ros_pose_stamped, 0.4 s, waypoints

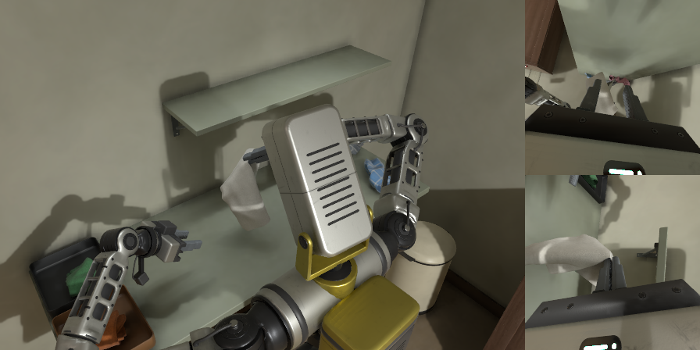R 399 -83 297, 72 50 -49, 40 27 87, 2. L 380 123 157, 10 -82 -57, 99 13 0, 40. Base. Camera -303 468 917, 61 -52 -60, -65 -76 0
right_pose: {position: {x: 0.3990, y: -0.0832, z: 0.2974}, orientation: {x: 0.403, y: 0.762, z: 0.449, w: 0.234}}
right_gripper: {position: 0.0019}
left_pose: {position: {x: 0.3804, y: 0.1227, z: 0.1574}, orientation: {x: 0.584, y: 0.666, z: -0.307, w: 0.348}}
left_gripper: {position: 0.0400}
base: {forward: 0.0000, left: 0.0000, turn_left: 0.000}

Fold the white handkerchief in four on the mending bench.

right_pose: {position: {x: 0.3969, y: -0.0858, z: 0.3068}, orientation: {x: 0.305, y: 0.804, z: 0.479, w: 0.177}}
right_gripper: {position: 0.0000}
